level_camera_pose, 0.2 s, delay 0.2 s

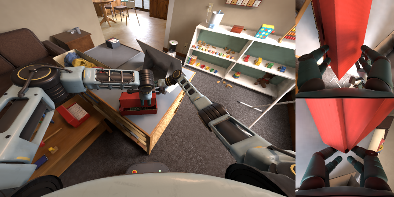R 30 549 495, -74 67 9, -66 -75 8, 13, tips 19 -15 131, 19 14 131, -19 14 131, -19 -14 131. L -15 472 366, -3 94 35, -7 -35 93, 74, tips 18 45 131, 19 -44 131, -19 -45 131, -19 45 131. Base. Head -3 53. Camera 1417, 0 80 60, 100 0 0
R508637374426567509434425508013t500500500i500500500m500500500r500500500 L496618342497594535493465593074t500500500i500500500m500500500r500500500 B500500500 E500500

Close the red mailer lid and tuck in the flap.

R507637374426567509434426508011t501501501 L496622341497595532493468594072i500502500m500504500r500499500
